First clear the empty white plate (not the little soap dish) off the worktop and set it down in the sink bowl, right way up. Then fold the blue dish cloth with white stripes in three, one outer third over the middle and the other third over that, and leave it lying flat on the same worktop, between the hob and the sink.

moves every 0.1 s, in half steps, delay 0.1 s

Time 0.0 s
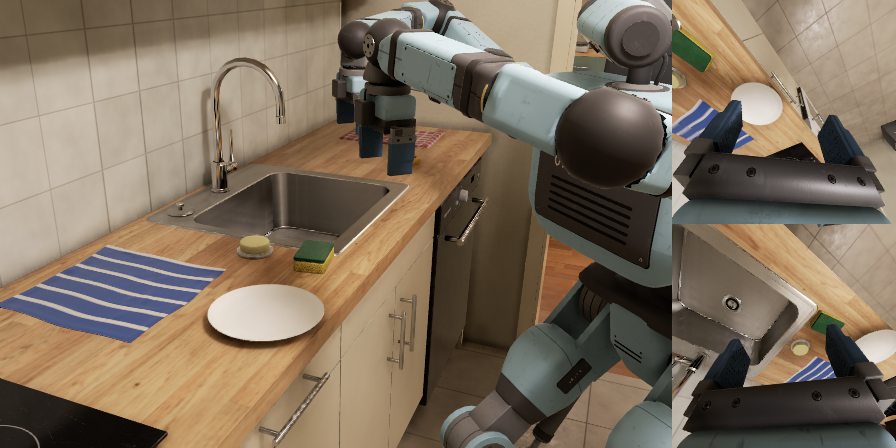C521 R507581603500600500538500408094e559531688 L516573502500600500538500407094e567540417

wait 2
R496502501498500502500
R488504503497500505500
R481506506495502507500e506510507
R473506508492502510500e508512509
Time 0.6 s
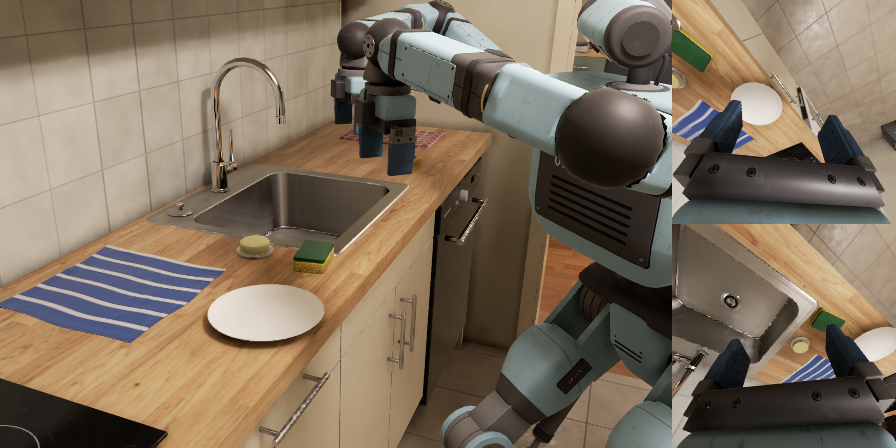C521 R505582603498600498538499407094e559532688 L516573502500600500538500407094e567540417

R467508509490502512500e509520512
R462512512489502515500e509526514
R454514514488502519500e510532516
R446516514486502521500e508536517
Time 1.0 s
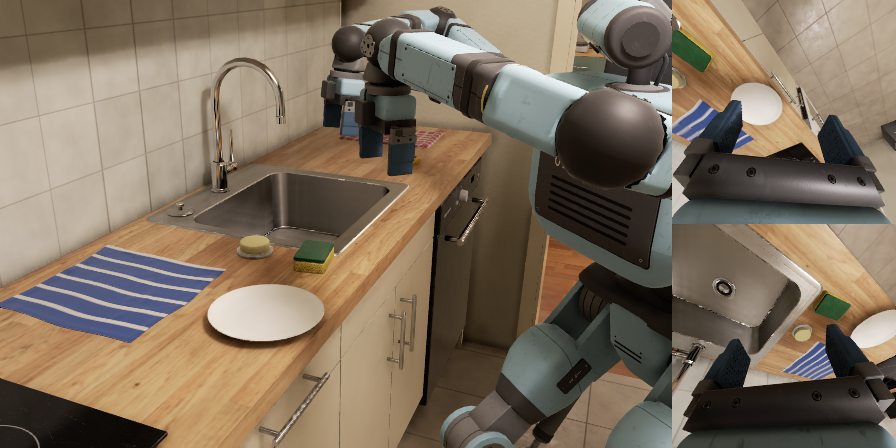C521 R497584605488599491537496407094e561536691 L516573502500600500538500407094e567540417

R442518515485502524500e505540513
R437518513485502526500e505544515
R433520512485500528500e501550514
R431522511486498532500e498552511
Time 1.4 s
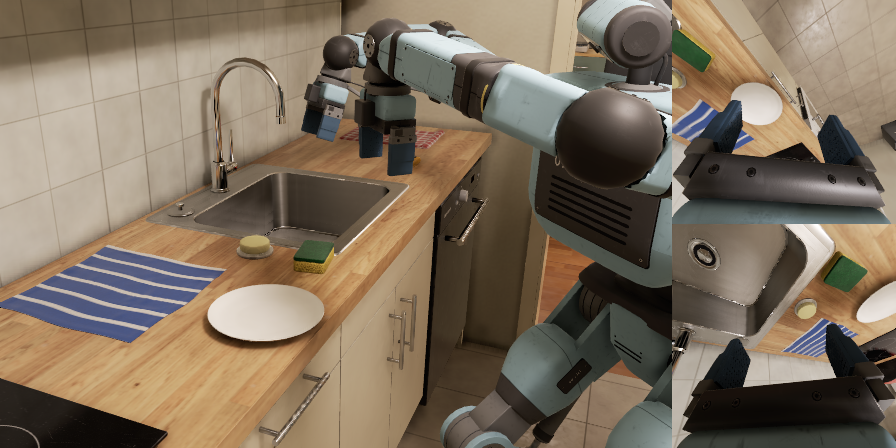C521 R484588608470593480537492407094e562545694 L516573502500600500538500407094e567540417

R428522507487496534500e496556509
R427522501487492535500e491560506
R425524494488490537500e486562503
R425524485490488539500e479556496
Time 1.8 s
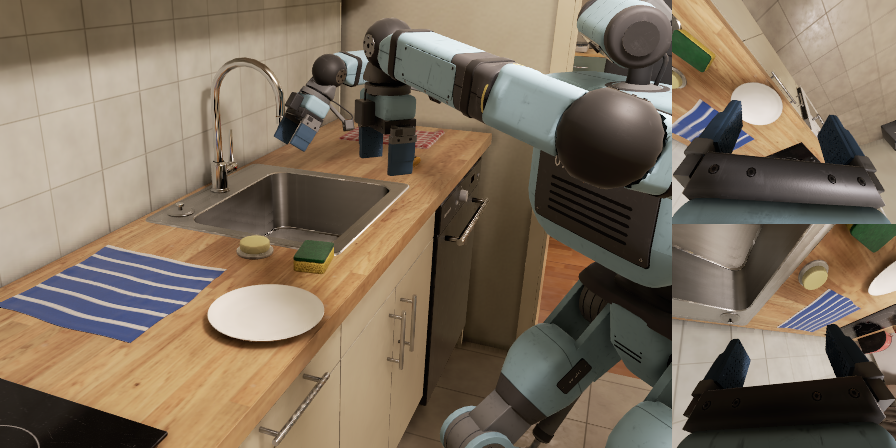C521 R468593609449580469543492410094e561558696 L516573502500600500538500407094e567540417

R429522474492486541500e472554492
R433520463495484542500e469558490
R438518452497480544500e462558484
R444514438499476543500e457548479
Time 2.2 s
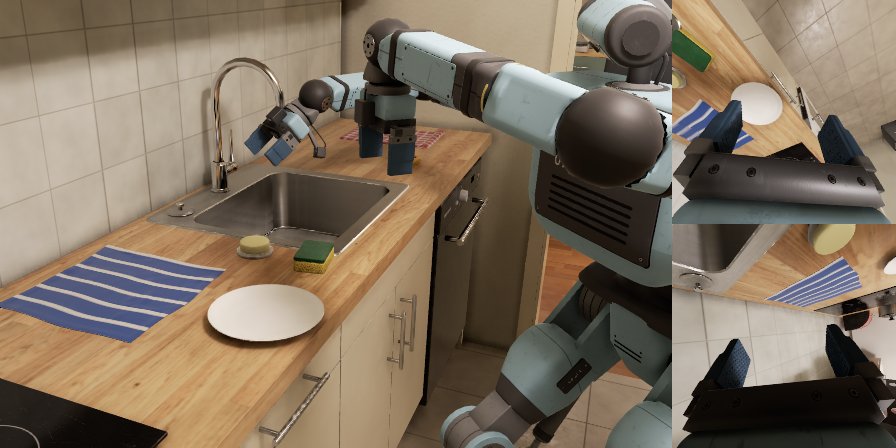C521 R453598603432560458554502416094e555571694 L516573502500600500538500407094e567540417

R451508425501472545500e451538472
R458504409502466549500e446532467
R470504400504464548500e443526461
R484500395509462549500e442520457
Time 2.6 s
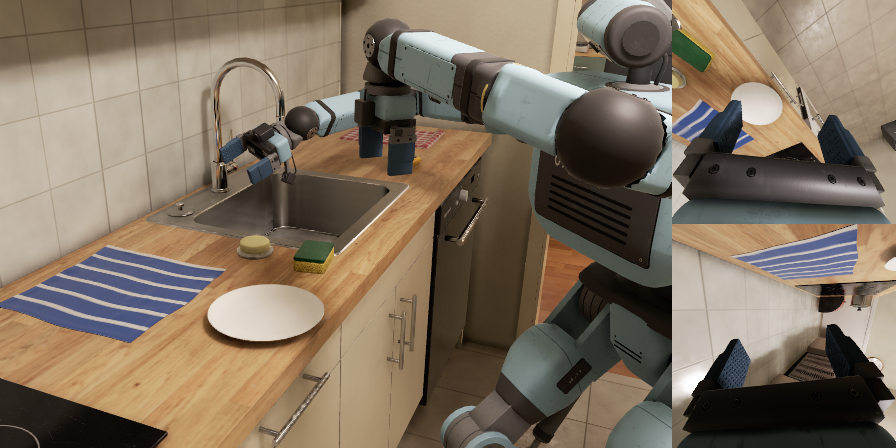C521 R443600585427536442568524430094e545580688 L516573502500600500538500407094e567540417

R494498389511460549500e441512455
R506498386512458548500e440504451
R517500388514456548500e442494451
R525504396516456546500
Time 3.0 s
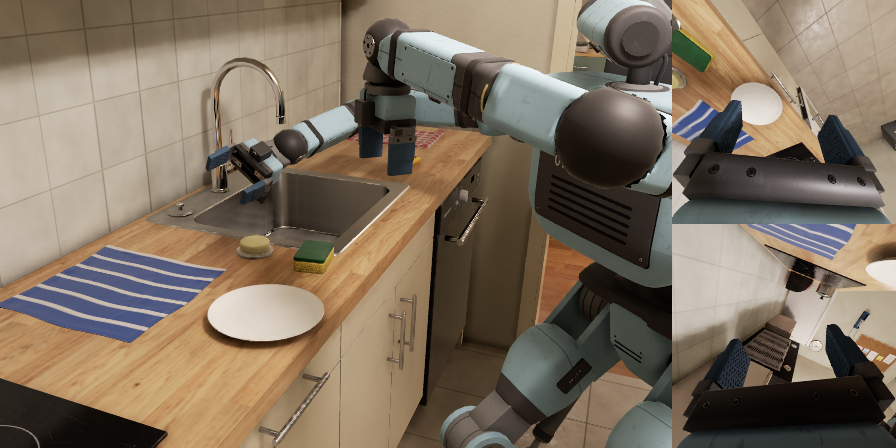C521 R443600558442515420570559460094e529582675 L516573502500600500538500407094e567540417

R531508405517456543500
R535512417519456543500
R538518428521456542500
R538522441523458538500
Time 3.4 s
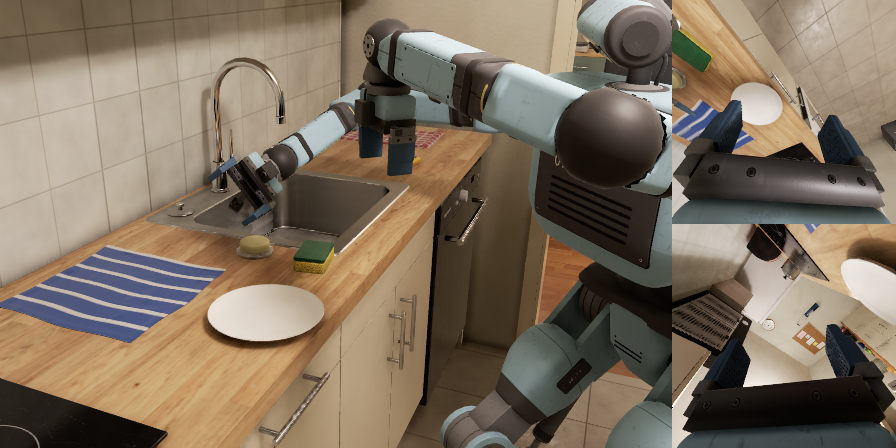C521 R449602541464511408557581488094e521578667 L516573502500600500538500407094e567540417

R537526451522460536500
R533528464524460534500
R529530475525462529500
R526528486524466527500
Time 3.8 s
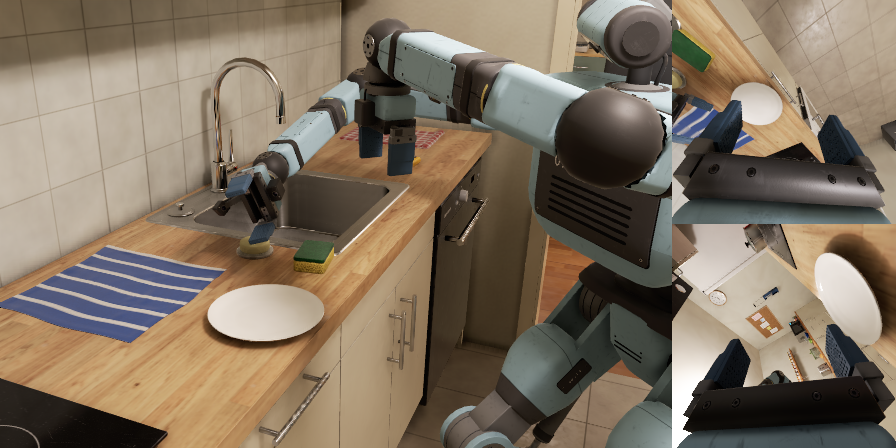C521 R457608531489521403532593517094e513570659 L516573502500600500538500407094e567540417

R523526493522468524500e483460471
R516524501521470522500e486460472
R513522505520474518500e491462479
R510520510517478515500e491468479
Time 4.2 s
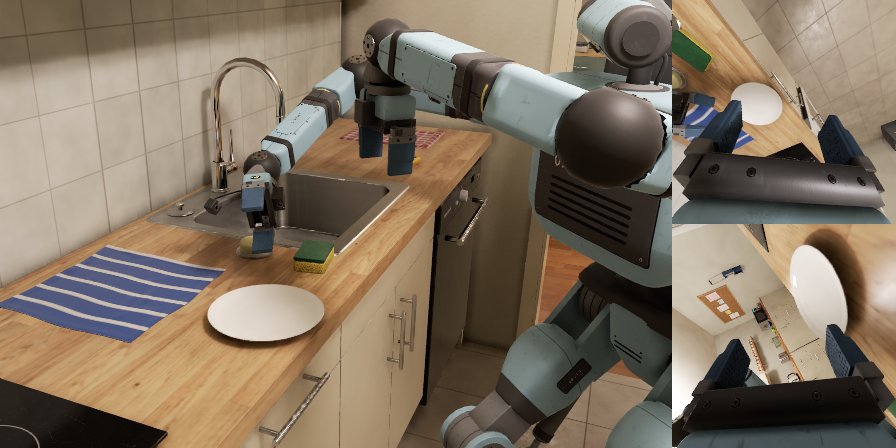C521 R462614530506537407508592537094e510562652 L516573502500600500538500407094e567540417

R506516511515482513500e494470483
R504512509513486512500
R502510510510490508500
R502506508507492505500
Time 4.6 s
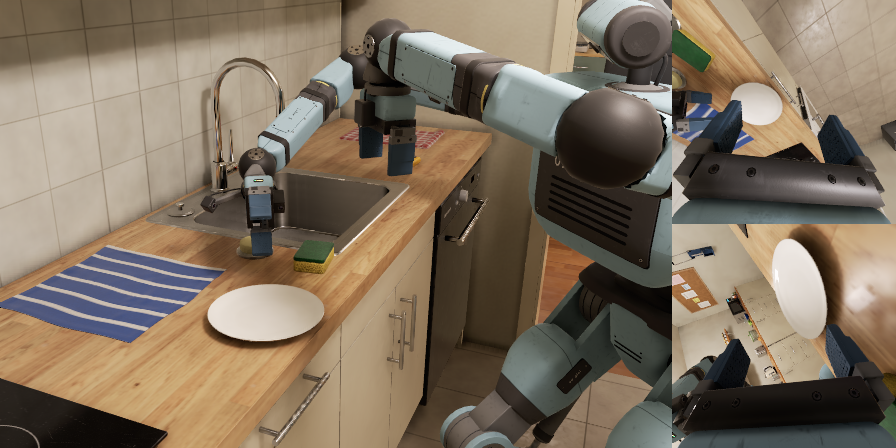C521 R463617533514547413494588547094e509556649 L516573502500600500538500407094e567540417

hold
hold
R501524494502500500460
R501548487502500500460
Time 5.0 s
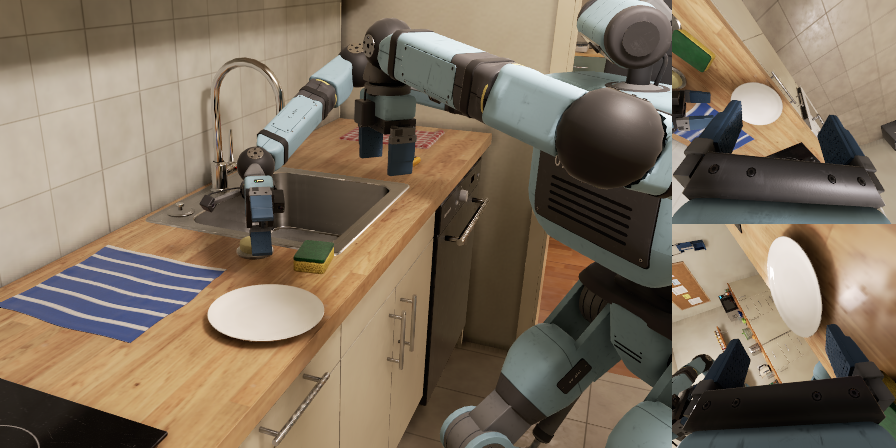C521 R463618533515550415491587549094e509554648 L516573502500600500538500407094e567540417

R501560485500500500460
R499562486498500500460
R501556484
R502546481e486520474
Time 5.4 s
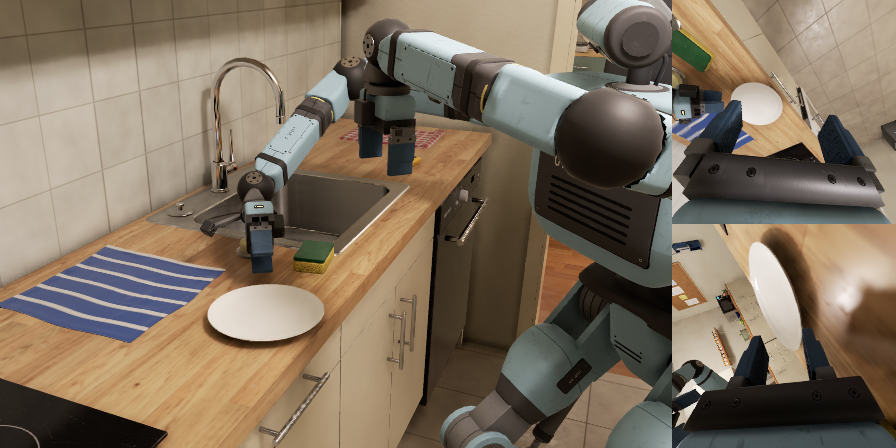C521 R463632529516550415491587549043e505564643 L516573503500600500538500407094e567540417

R503530477e489508476
R504516472e489510476
R504506472e492506481
R506504472e491502479
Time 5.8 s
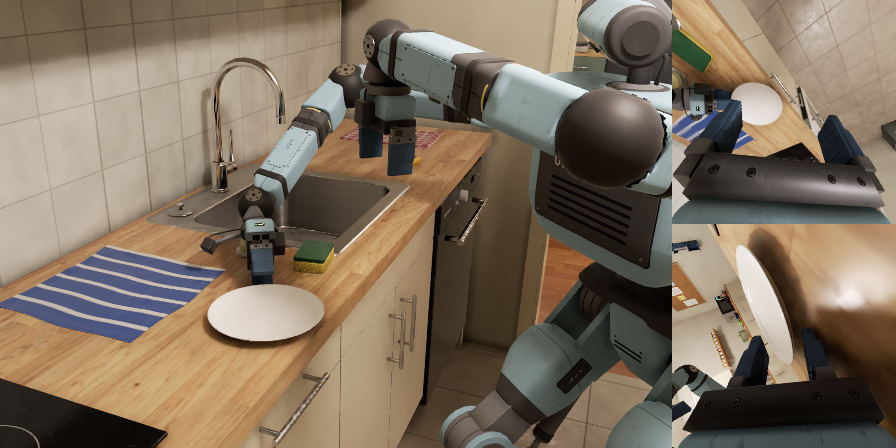C521 R464636525516550415491587549043e503565639 L516573503500600500538500407094e567540417

R506504470e491504479
R505504474e495502485
R504504483500500500500e496504489
R502504491e496506493
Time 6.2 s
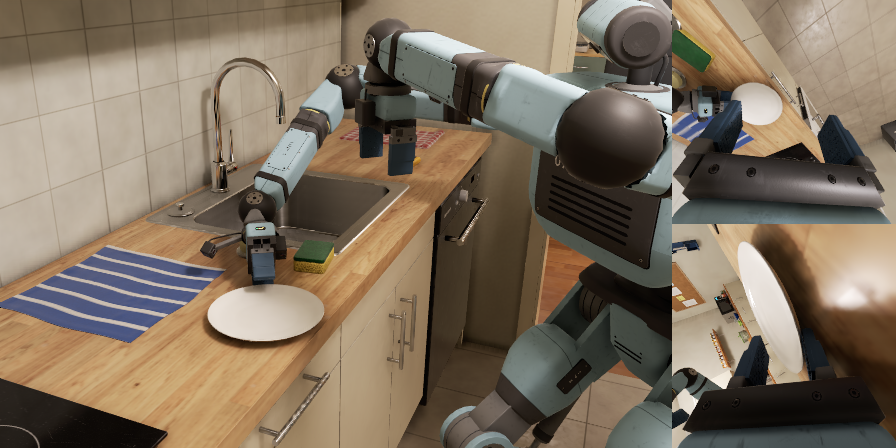C521 R465636520516550415491587549043e502565635 L516573503500600500538500407094e567540417

Re500504500
hold
R503504493500500500460
R503504493498500500460
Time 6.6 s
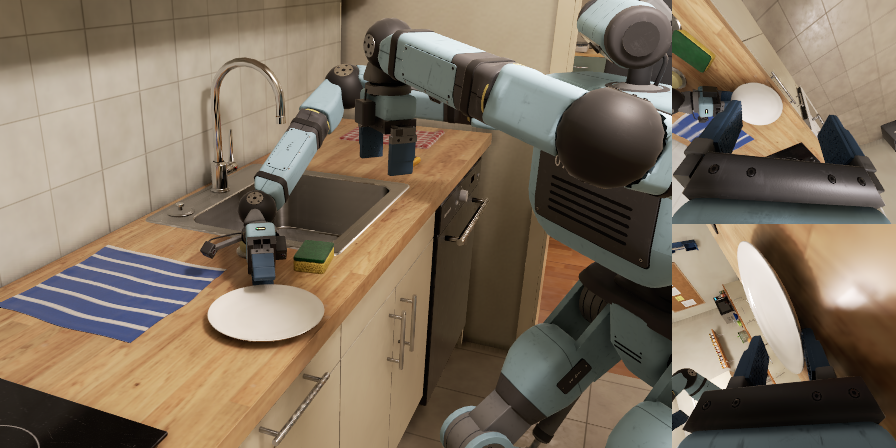C521 R465636520516551415491586550043e502565635 L516573503500600500538500407094e567540417

R503504493498500500460
R501502496498500498460
hold
hold
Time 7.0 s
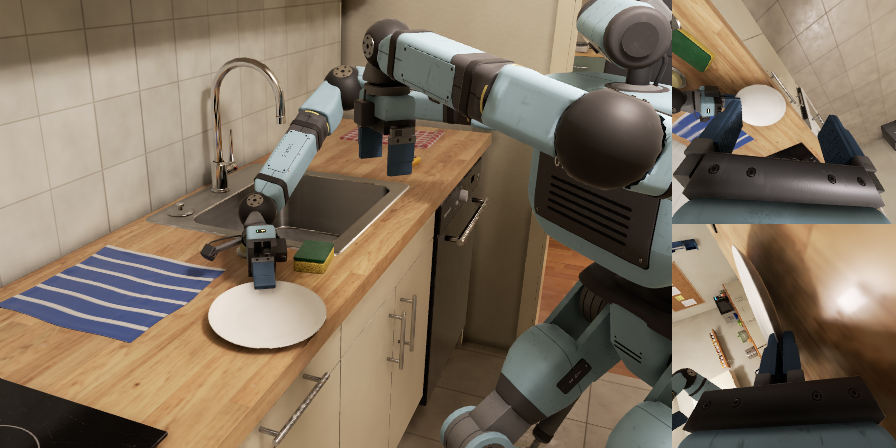C521 R465637519516550415491587549004e501565635 L516573502500600500538500407094e567540417

hold
R500498500
hold
hold
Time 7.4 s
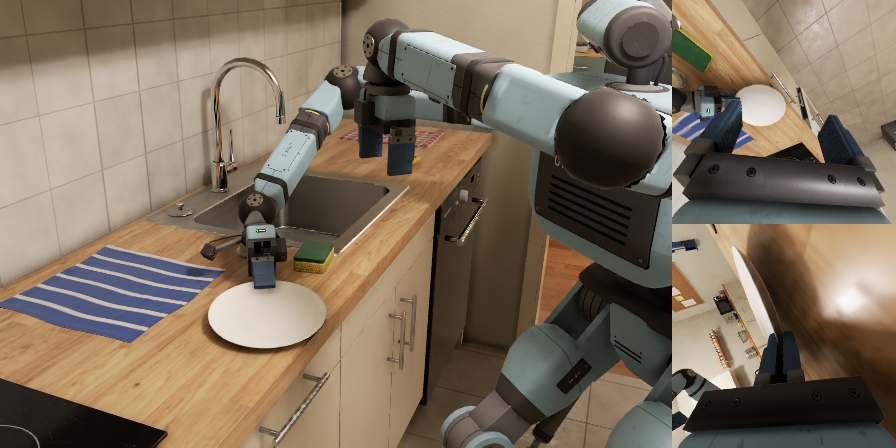C521 R465637519516550415491586550004e501565635 L516573502500600500538500407094e567540417

hold
hold
R500496500
hold
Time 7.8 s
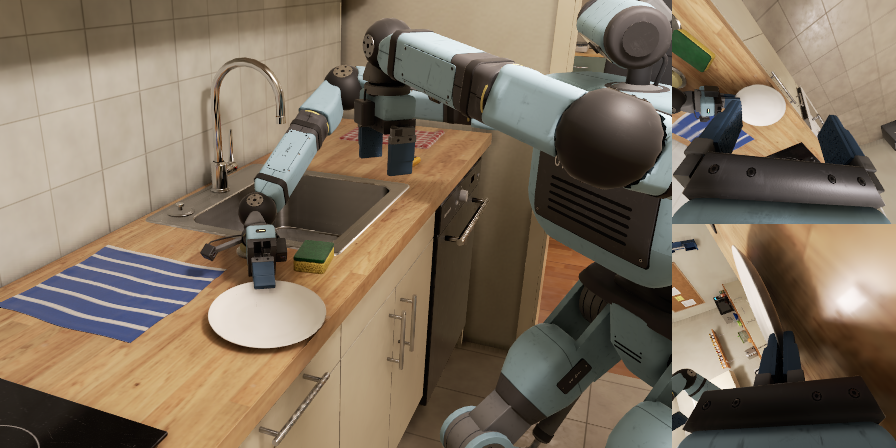C521 R465637519516551415491586550004e501565635 L516573502500600500538500407094e567540417

hold
hold
R502474500494500499500
R502450500487500499500
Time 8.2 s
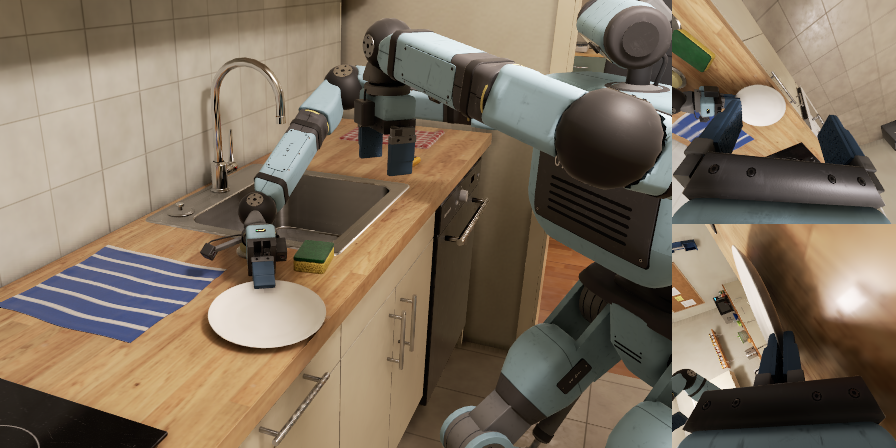C521 R465635519516550415491587549004e502565635 L516573502500600500538500407094e567540417

R505434505483500497500
R508430517483500497500
R510444547483500497500
R515468579483500497500
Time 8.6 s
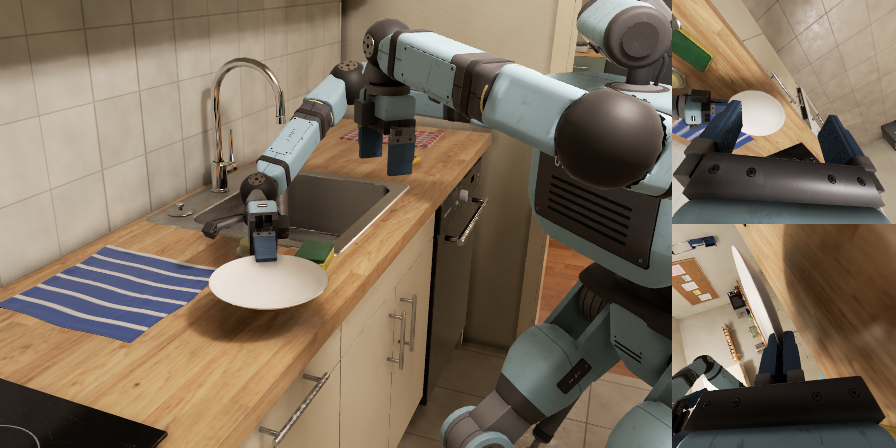C521 R466623522516541410492591540004e504564641 L516573502500600500538500407094e567540417

R518488601485500497500
R517494607487500497500e555510586
R519496606489502498500e558510582
R518496604489502498500e562512577
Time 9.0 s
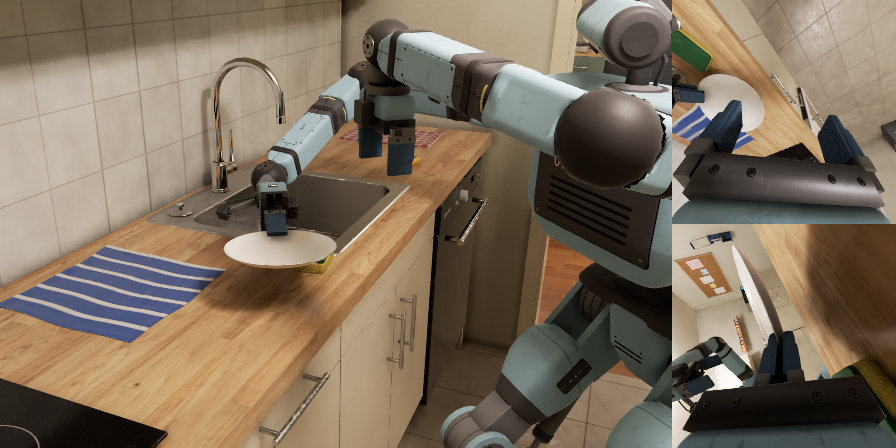C521 R470620544517532407494595532004e514566660 L516573503500600500538500407094e567540417

R519498606489500498500
R517500607489500498500
R515498607489500498500
R515500607491500498500
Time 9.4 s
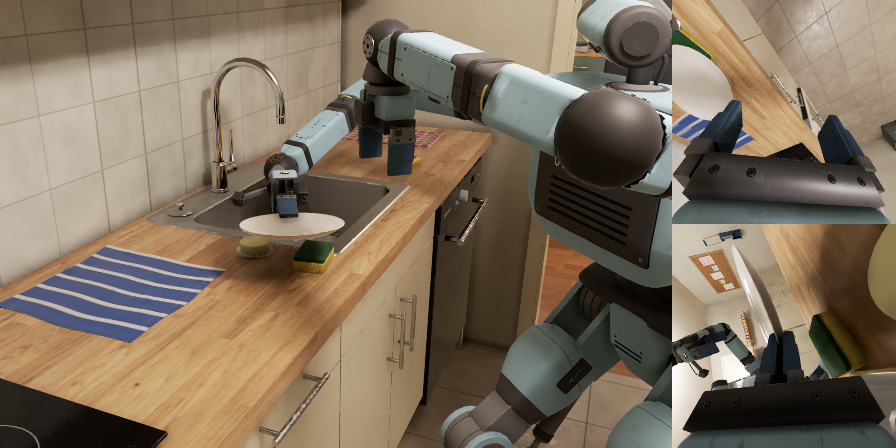C521 R474620567517526405495597525004e528569676 L516573503500600500538500407094e567540417

R509506609
R503508608
R497512609500502500500
R494516608502502500500
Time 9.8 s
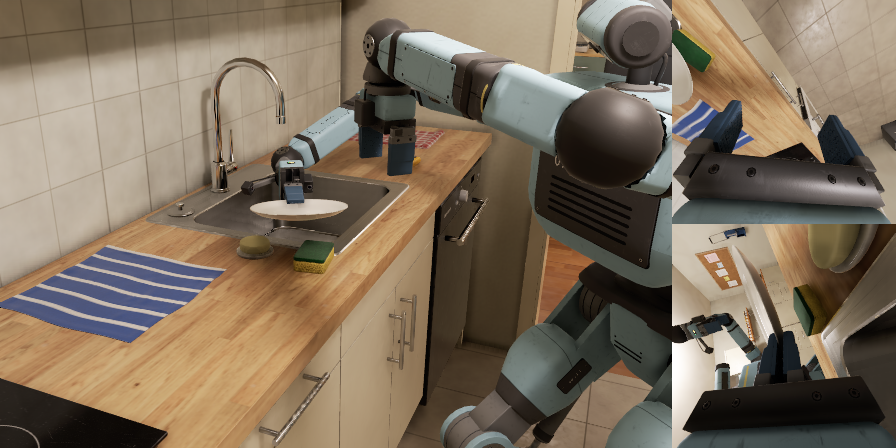C521 R475621591517524404496597523004e542571687 L516573502500600500538500407094e567540417

R493516608504500499500
R493514608504500501500
R493516608
R493516608502502500500
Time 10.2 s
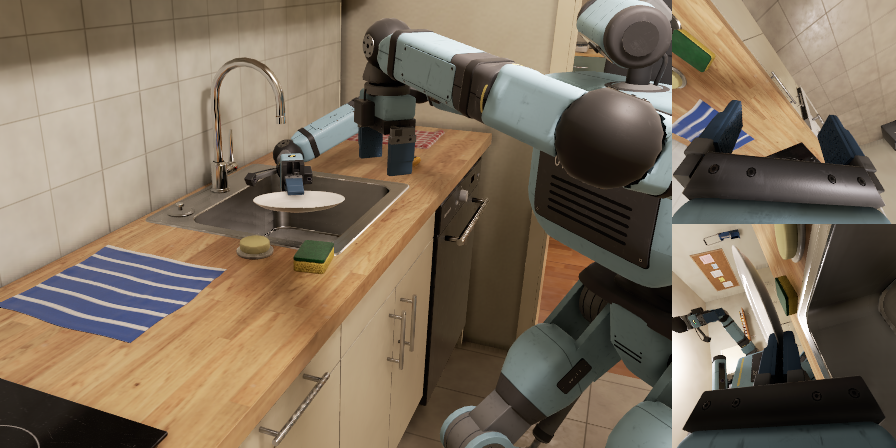C521 R473624615516527405495596527004e551572692 L516573502500600500538500407094e567540417

R491516608504502499500
R492518606506500501500
R494534595509500502500
R494554579511500502500
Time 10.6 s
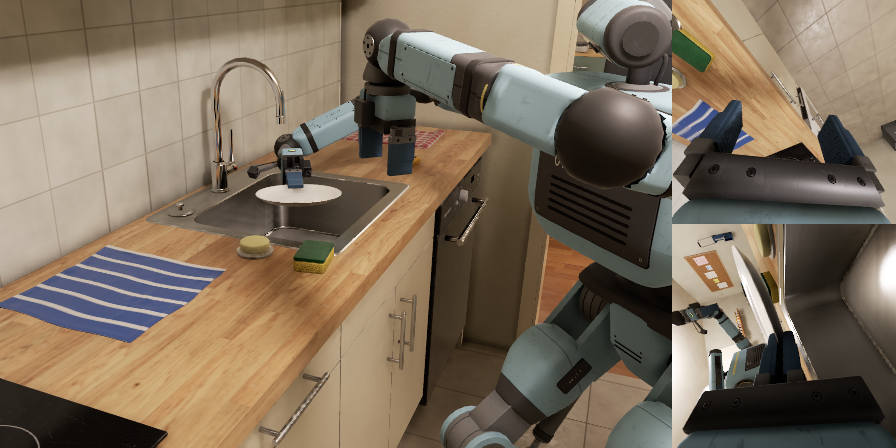C521 R472628638516532407494595531004e554572694 L516573502500600500538500407094e567540417

R496574550513500501500
R499588523515500501500e468504484
R499592506517500503500
R500592502517500503500
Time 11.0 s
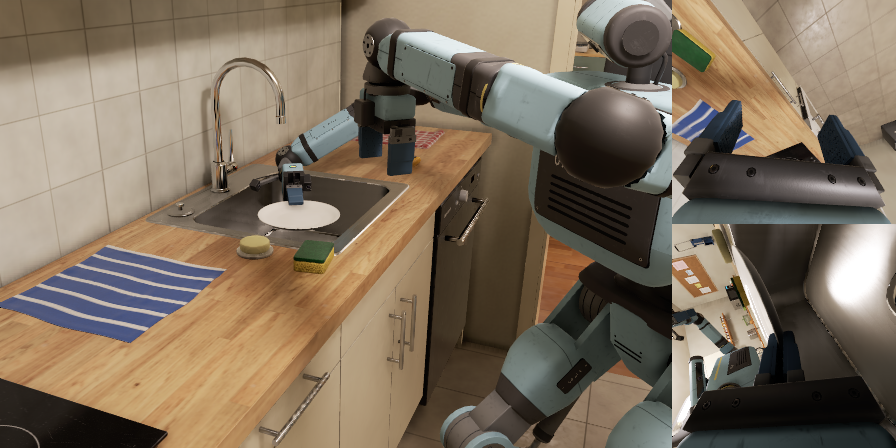C521 R471645647515543411493591542004e550573692 L516573503500600500538500407094e567540417

R500588502515500503500
R500582500513500501500
R500576500511500502500
R502570500509500502500
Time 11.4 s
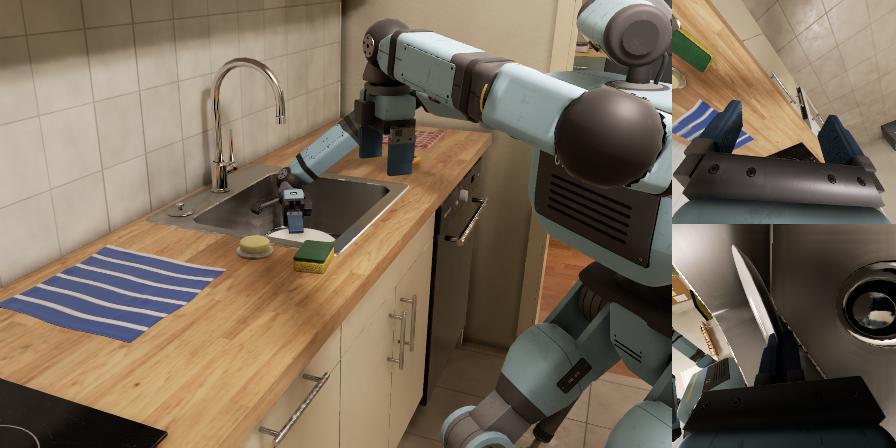C521 R471665648514553417491585553004e543576687 L516573503500600500538500407094e567540417

R500554502506500501500
R500536502
R500516500500500500500
R502504498
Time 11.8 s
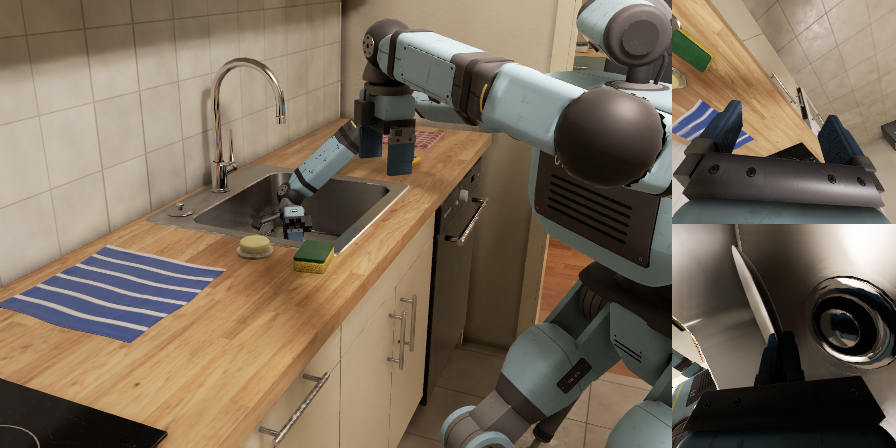C521 R471676648514558419491582557004e538581683 L516573503500600500538500407094e567540417

hold
hold
R500500500498500500516
R500502500
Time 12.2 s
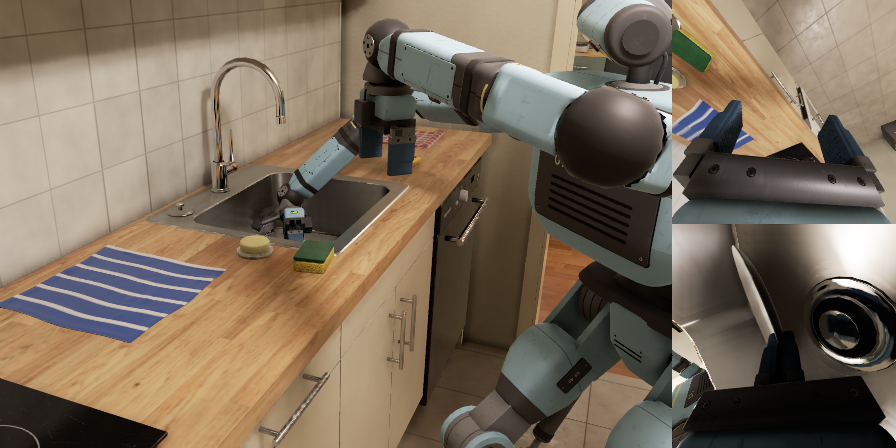C521 R471676648514558420490581557004e538581683 L516573502500600500538500407094e567540417

R500506500
R500512500
R500516500
R502516500
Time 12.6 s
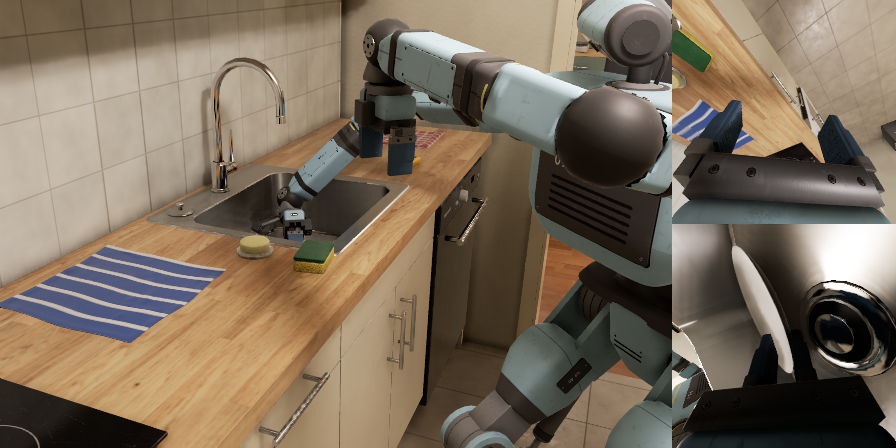C521 R471679648514557419490582557020e537582682 L516573502500600500538500407094e567540417

R500512500
R500510500
R500508500
R502506500
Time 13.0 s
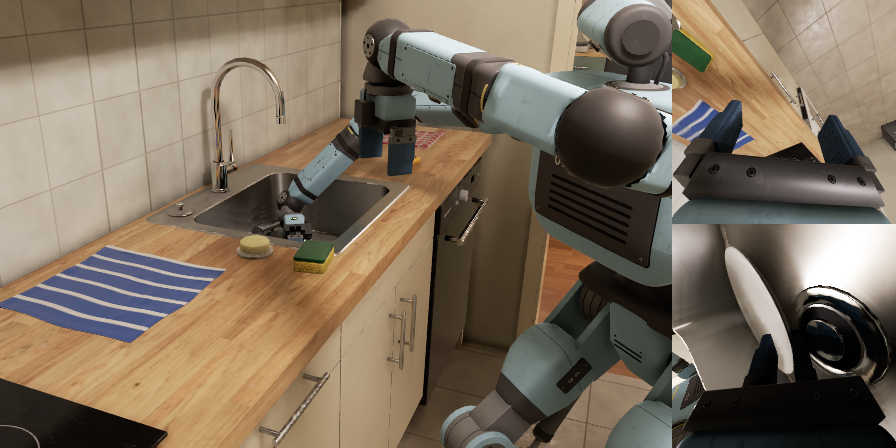C521 R471681648514557419490582557020e536584681 L516573502500600500538500407094e567540417

hold
R500500500
hold
hold
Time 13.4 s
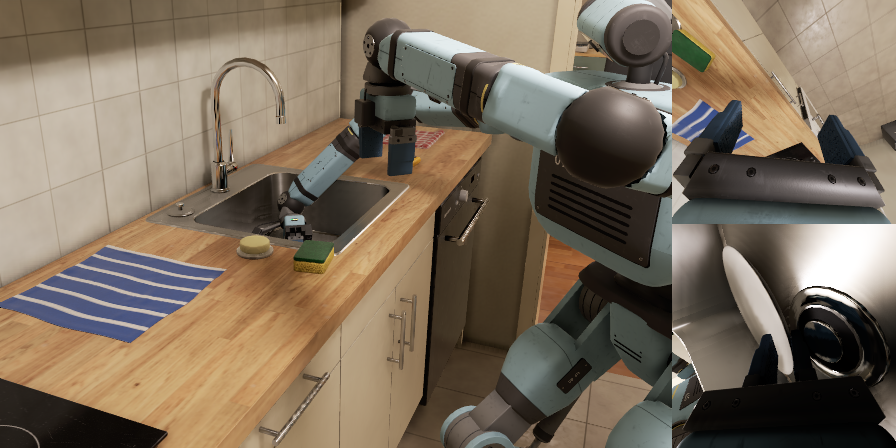C521 R471681648514557419490582557020e535584681 L516573502500600500538500407094e567540417

hold
hold
hold
R500502500
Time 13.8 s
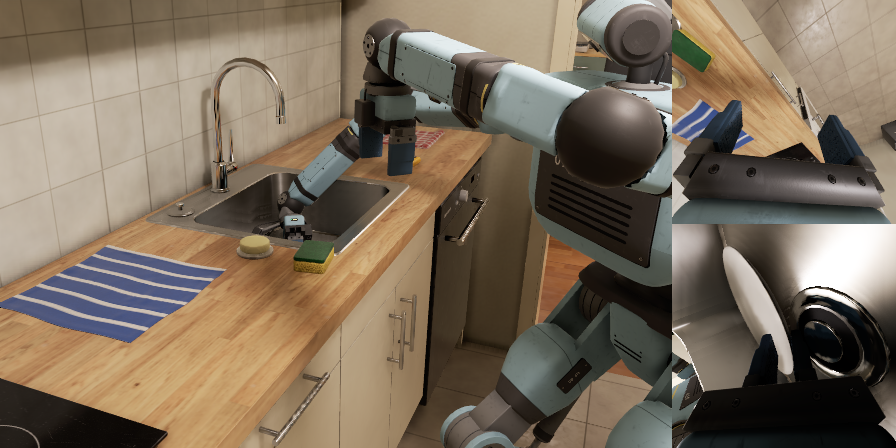C521 R471681648514557419490582557020e535584681 L516573502500600500538500407094e567540417

hold
hold
R499500506
R497498515
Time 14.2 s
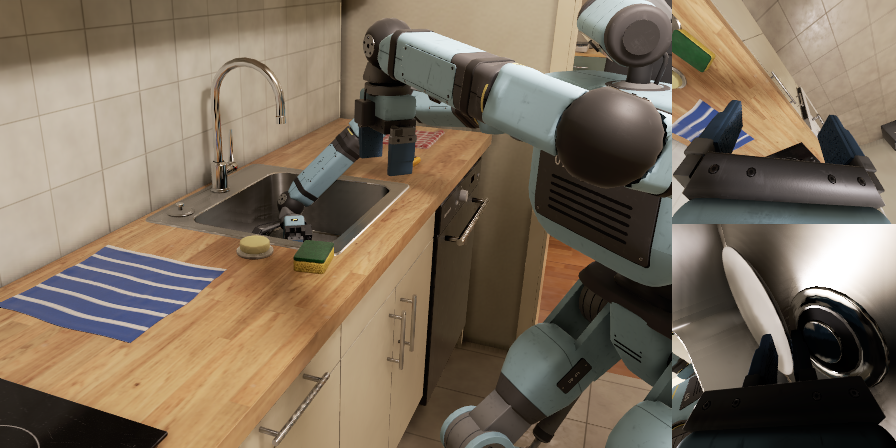C521 R471682648514557419490582557020e535584681 L516573502500600500538500407094e567540417

R495496526
R496492529
R496478528
R499462523
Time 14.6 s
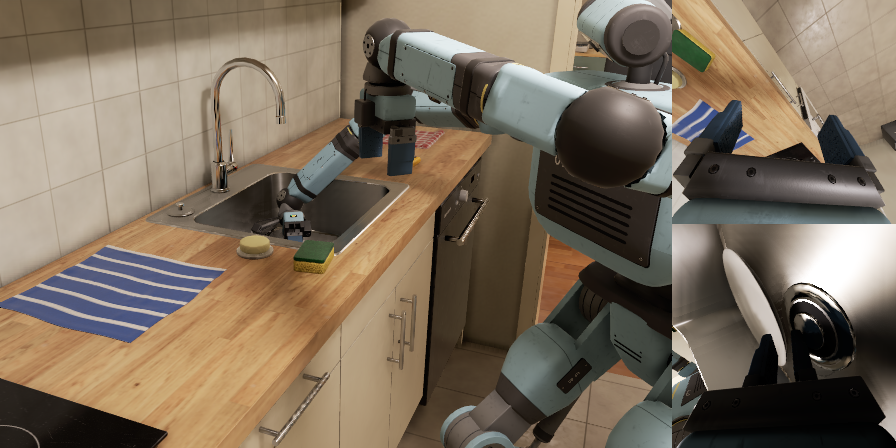C521 R470680653514557419490582557020e535585681 L516573502500600500538500407094e567540417

R511442504504500501500
R526426480508500500500
R536412470511500502500
R540404467511500502500
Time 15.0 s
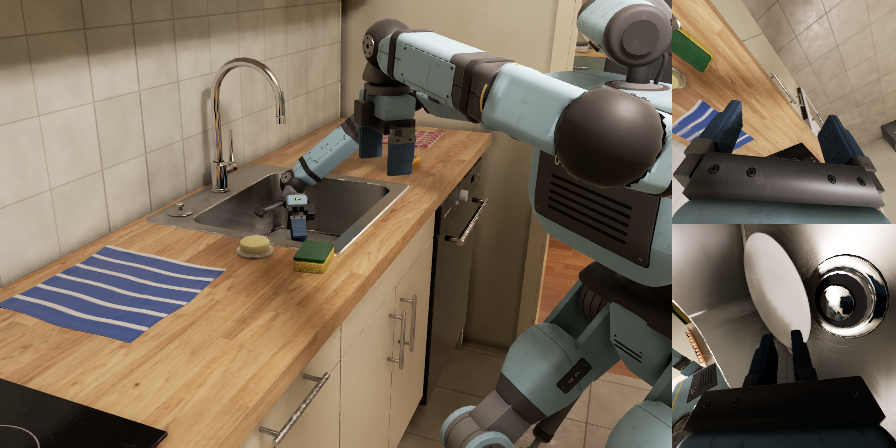C521 R474667652513561422490579560020e544577688 L516573502500600500538500407094e567540417

R538402467511500502500
R538404467511500502500e585488533
R540406465513500501500e580496528
R540408459515500501500e568500522
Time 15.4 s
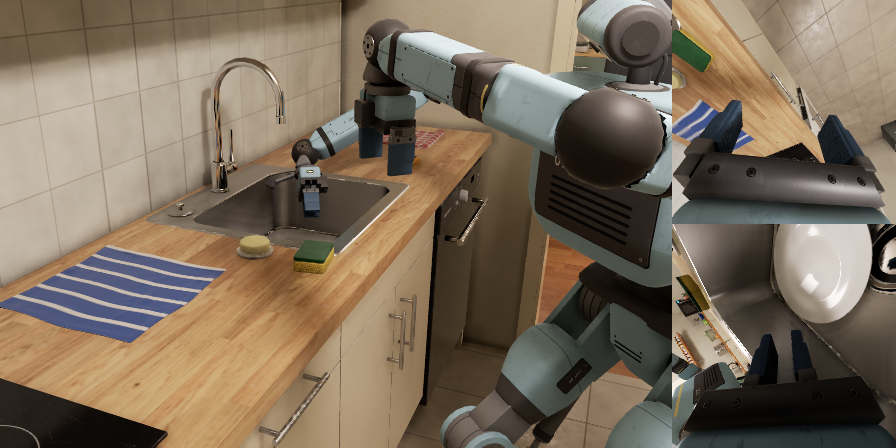C521 R482645645512568428489573567020e563571698 L516573502500600500538500407094e567540417

R537418445518504500500
R534434431524508499500
R528458420531510500500
R523478415533512499500
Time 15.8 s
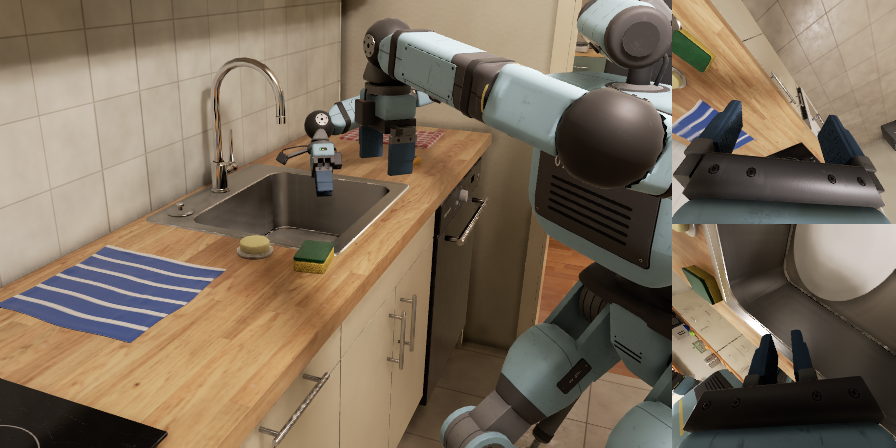C521 R491629632508579440491561579020e575571701 L516573502500600500538500407094e567540417

R518490412533514499500
R512494412533516499500
R500496406533516499500
R485496401528516498500
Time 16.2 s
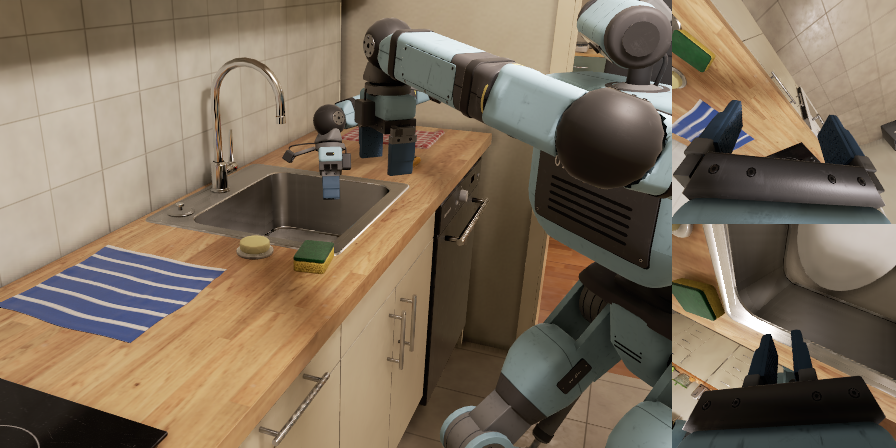C521 R494626613503592461501539592020e567570699 L516573503500600500538500407094e567540417

R464496401522514499500
R447498407518512498500e382500435 Le500498500
R436498411512510499500e388494428
R431496415508510500500
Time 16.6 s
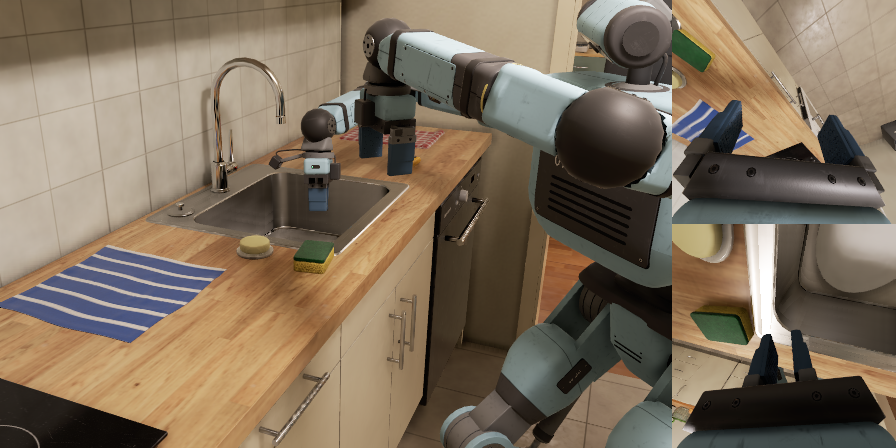C521 R485626592501597477510523597020e543571688 L516573503500600500538500407094e567540417

R429498417508510498500
R427498418508510498500
R427498417508510500500
R427498418506508501500e427494409
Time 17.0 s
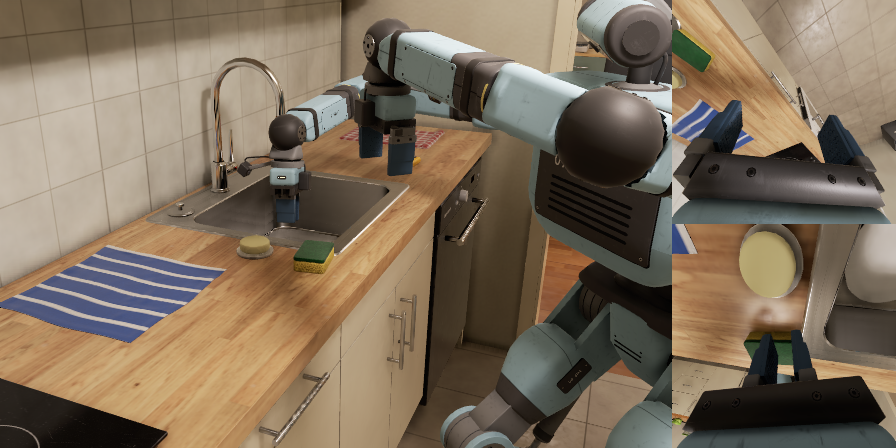C521 R470625573500599483518517597020e522571670 L516573502500600500538500407094e567540417

R427496418506508501500e432492404
R427496418508510500500e439492398
R427498418508510498500e444496393
R427498419508508498500e452496392
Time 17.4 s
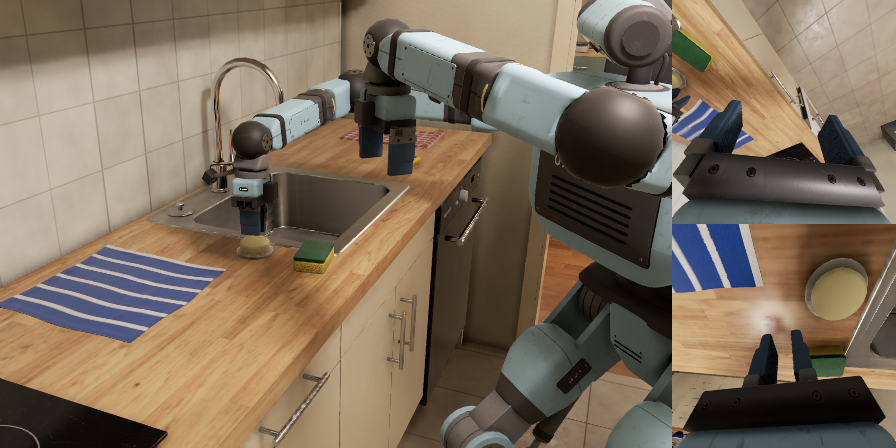C521 R454625554500599489525511596020e507570648 L516573502500600500538500407094e567540417

R427498419506508501500
R427498417506510501500
R427498418508510500500
R427502419508508500500
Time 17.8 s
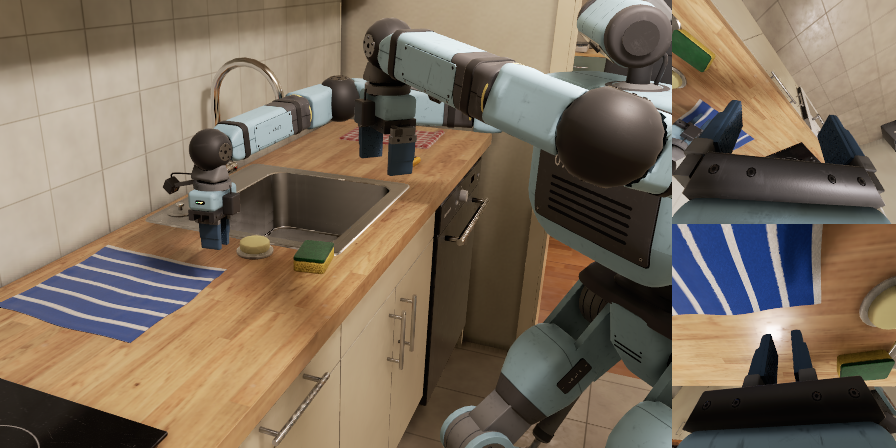C521 R438624536500600495531505595020e498569623 L516573503500600500538500407094e567540417

R431512425506508501500
R441524437506508501500
R466538464
R488546490
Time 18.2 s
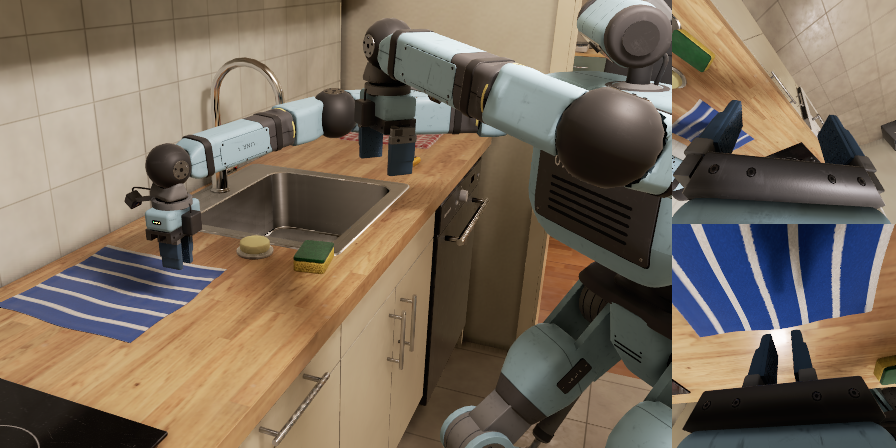C521 R425627520501600500537499593020e495572593 L516573502500600500538500407094e567540417

R495532505
hold
R500500500
hold
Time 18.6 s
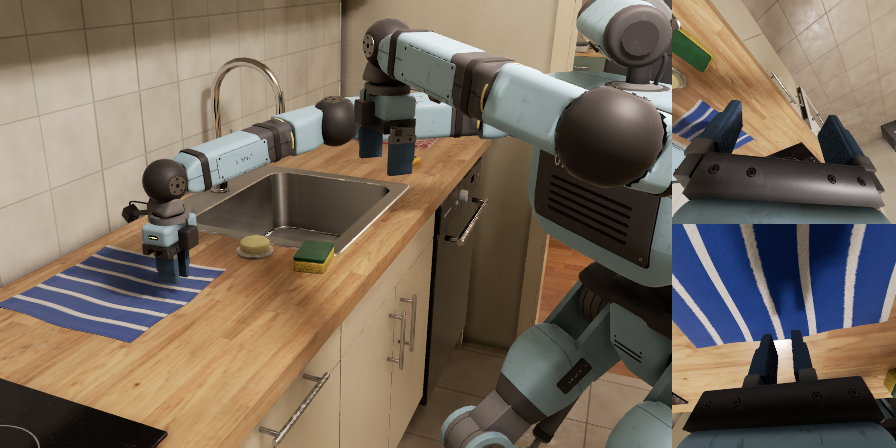C521 R424632520500600500537500593020e496575589 L516573502500600500538500407094e567540417

R498502500500500500540 L498502500500498500460
R496516501500500500540 L492506493500492500460
R496532499500500500540 L484512485500484500460
R496542499500500500540 L475518477500474500460
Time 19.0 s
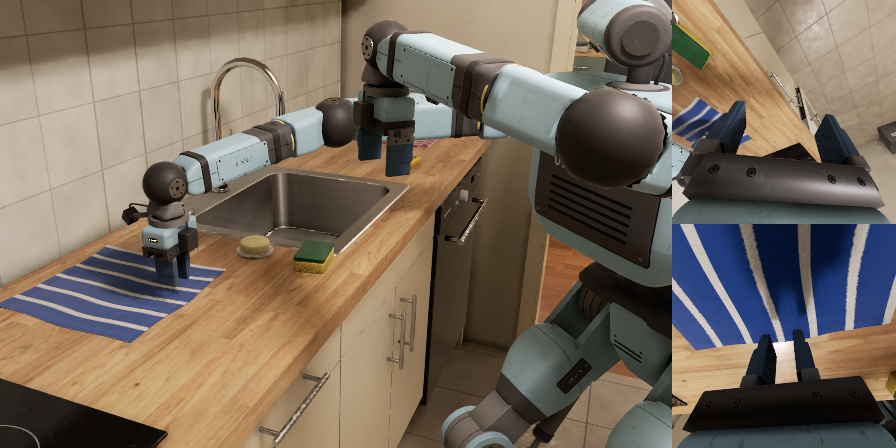C521 R424635520500600500537500593035e496576589 L515574501500600500542500409075e567540417

R496542501500500500530 L470522474500466500470
R496534501 L467524472500462500500
R500526498 L467526470500462500500
R511514496 L467526468500462500500
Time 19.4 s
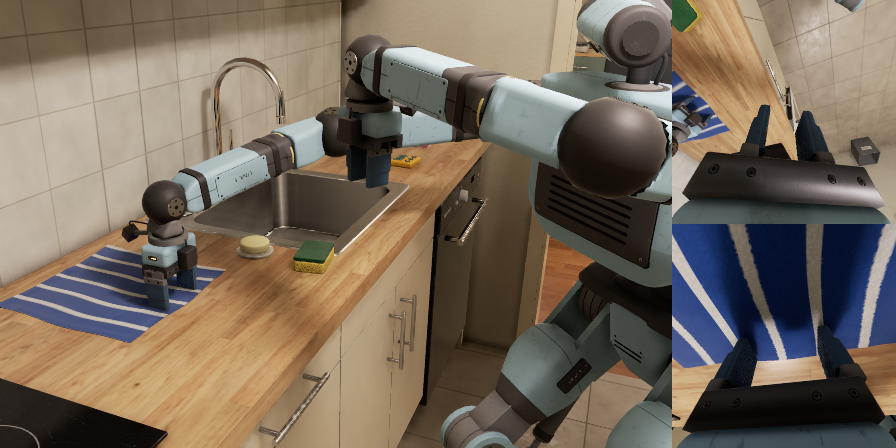C521 R423643520500600500537500593076e496580587 L509579496500600500564500423034e567542415

R525508495500502500500 L467526470500462500500
R545508490 L465526471500462500500
R563508487 L465526471500464500500
R576508482 L465526469500464500500
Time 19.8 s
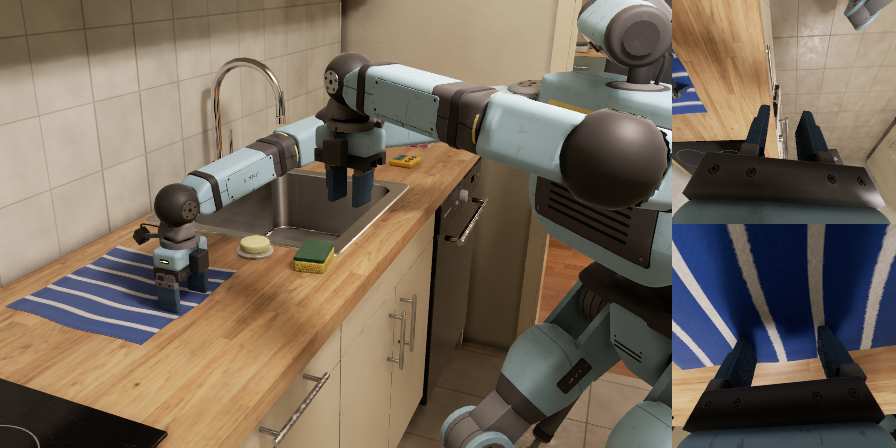C521 R430643518500600500537500593076e496580591 L501584489500600500583500445034e567545414

R581508478 L465526469500462500500
R583508478 L465526471500462500500
R586508480e500490529 L465526471498462502500
R586508480500502498500 L465526471498462502500
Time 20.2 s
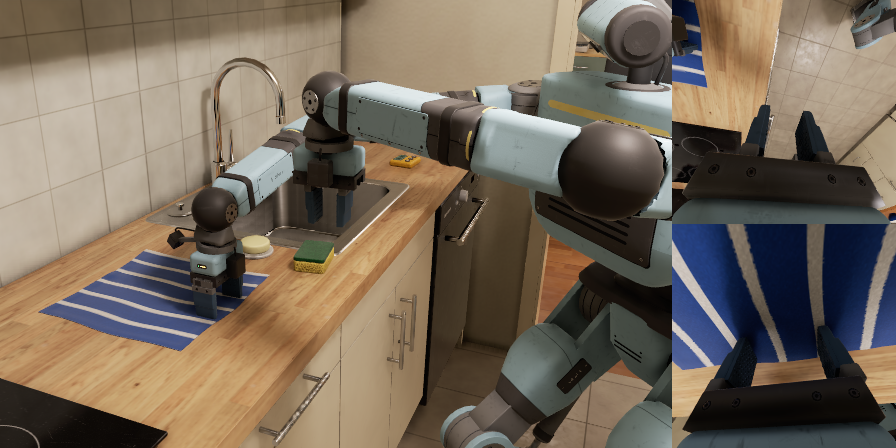C521 R448643514500600500537500593075e495578599 L494590482500600500596500470034e567548414

R588508479 L467526468500462500500
R586508480 L465526469500462500500
R584508480 L465526471500464500500
R580508481 L465526471500464500500
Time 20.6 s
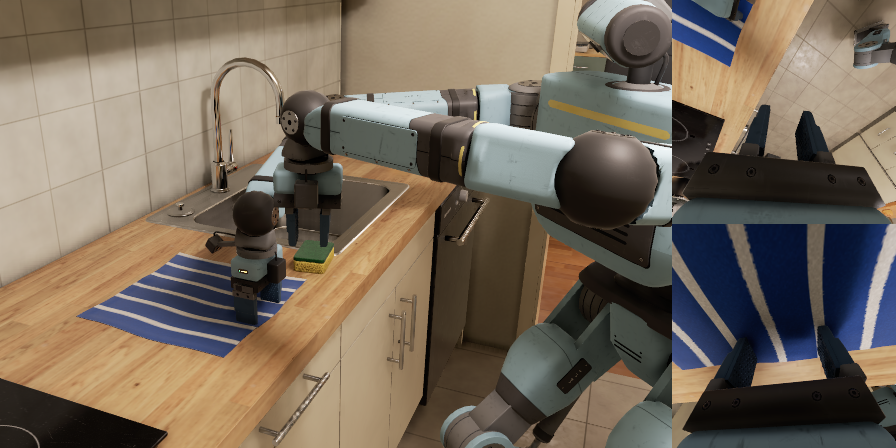C521 R466643509500600500538500592076e495577603 L487596475500600500600500499034e566550414

R572508482500502500500 L467526470500462500500
R554508486 L467526470500462500500
R537504492 L465526471500462500500
R520482496 L465528469500462500500
